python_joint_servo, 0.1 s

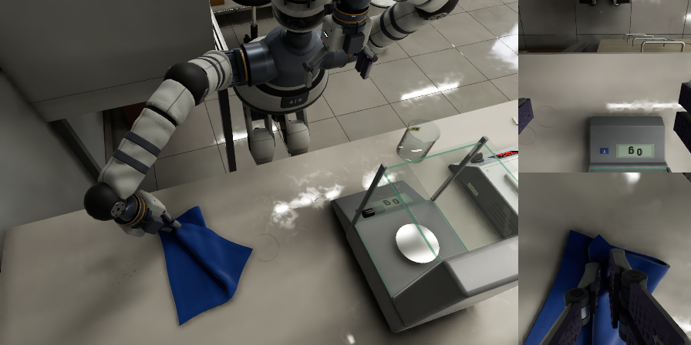R joints 153 17 -42 62 27 -91 -80, 408 -445 37, -17 29 -94, -48 81 34, 8. L joints 163 10 97 80 -41 -110 82, 281 1 261, 0 0 -100, 0 100 0, 120. Torso joints 378. Camera 805 -335 768, -54 16 -83, 29 96 -1
right.servo_j([2.666, 0.300, -0.737, 1.082, 0.468, -1.585, -1.390])
right.gripper.move(0.008)
left.servo_j([2.839, 0.172, 1.685, 1.390, -0.722, -1.913, 1.429])
left.gripper.move(0.120)
torso.move(0.378)

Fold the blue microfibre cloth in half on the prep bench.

right.servo_j([2.667, 0.300, -0.737, 1.083, 0.468, -1.584, -1.391])
right.gripper.move(0.025)
left.servo_j([2.839, 0.171, 1.685, 1.389, -0.722, -1.913, 1.429])
